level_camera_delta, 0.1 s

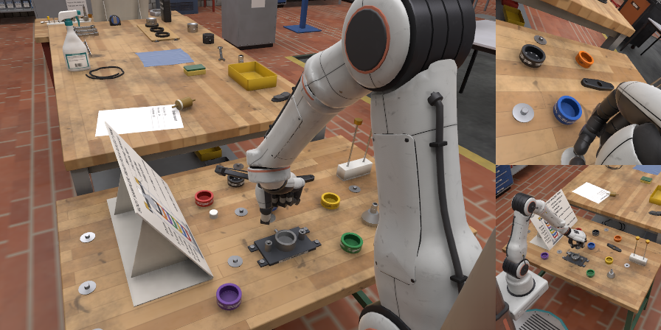R 77 661 760, 0 100 1, 33 0 94, 0, tips 24 53 155, 26 79 157, 9 63 91, -14 60 82, -31 59 74. Base. Camera 725, 2 55 84, 100 -3 0

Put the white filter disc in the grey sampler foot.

R522506477499501499500t501504499i501496498m500500500r500500500l501500501
